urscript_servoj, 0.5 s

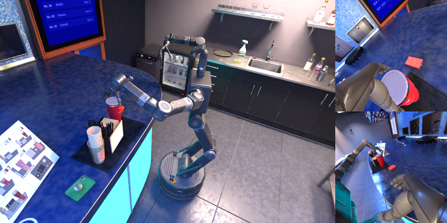R joints 5 124 -7 91 2 85 156, 306 -339 298, -45 62 -64, 81 58 -1, 81, tips 15 -1 125, 21 95 125, 3 95 126, -13 95 122, -28 95 107. L joints 105 55 -78 70 102 -79 -15, 554 344 217, -1 -2 -100, -83 56 -1, 96, tips 15 17 120, 21 -109 123, 4 -111 122, -12 -112 119, -28 -110 98. Torso joints 395. Base. Camera 96 1385 948, 7 -80 -59, -99 -14 7
servoj([0.0948, 2.1629, -0.1232, 1.5921, 0.0433, 1.4766, 2.7214]) # right
rq_move(40) # right
set_thumb([0.015, -0.001, 0.125]) # right
set_index([0.021, 0.095, 0.125]) # right
set_middle([0.003, 0.095, 0.126]) # right
set_ring([-0.013, 0.095, 0.122]) # right
set_little([-0.028, 0.095, 0.107]) # right
servoj([1.8292, 0.9521, -1.3683, 1.2270, 1.7780, -1.3872, -0.2687]) # left
rq_move(0) # left
set_thumb([0.015, 0.017, 0.120]) # left
set_index([0.021, -0.109, 0.123]) # left
set_middle([0.004, -0.111, 0.122]) # left
set_ring([-0.012, -0.112, 0.119]) # left
set_little([-0.028, -0.110, 0.098]) # left
set_torso([0.395])
set_base([0.000, 0.000, 0.0000])

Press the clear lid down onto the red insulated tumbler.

rq_move(41) # right
set_index([0.021, 0.095, 0.126]) # right
set_middle([0.004, 0.095, 0.126]) # right
set_little([-0.028, 0.096, 0.107]) # right
servoj([1.8750, 0.9044, -1.3575, 1.1604, 1.7610, -1.4448, -0.2808]) # left
set_thumb([0.015, 0.018, 0.120]) # left
set_index([0.021, -0.113, 0.121]) # left
set_ring([-0.012, -0.111, 0.119]) # left
set_little([-0.028, -0.110, 0.099]) # left
set_base([0.000, 0.000, -0.0002])
